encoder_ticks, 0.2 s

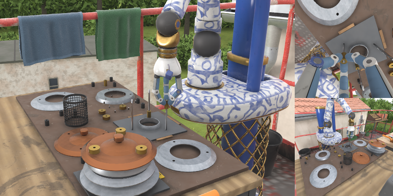R joints -52 9 -23 127 6 45 84, 352 170 928, -1 0 -100, 51 -86 -1, 9, tips 0 -12 146, 10 6 146, -11 7 147. Torso joints 494. Base. Camera 955 1092 1361, -46 -81 -36, -87 50 0
1458,2150,1782,3490,2111,2564,3005,9,0,-12,146,10,6,146,-11,7,147,494,0,0,2048

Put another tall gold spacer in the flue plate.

1476,2208,1795,3516,2152,2485,2968,0,-1,0,140,-5,0,138,6,-4,135,494,0,0,2048
